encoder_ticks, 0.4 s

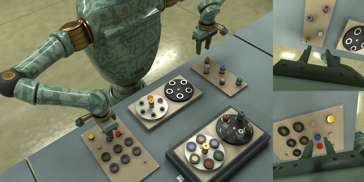R joints 116 72 -122 127 -121 88 -61, 377 -320 904, -1 1 -100, -100 0 1, 36. L joints 118 70 -106 144 128 -104 105, 316 261 985, -1 0 -100, 0 -100 0, 47. Torso joints 297. Camera 936 -494 1764, -58 34 -74, 58 81 -8
3363,2866,658,3497,669,3048,1355,36,3394,2848,837,3684,3507,865,3242,47,297

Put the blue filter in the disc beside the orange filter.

3325,2856,651,3483,649,3009,1376,36,3394,2847,837,3684,3506,865,3242,47,297
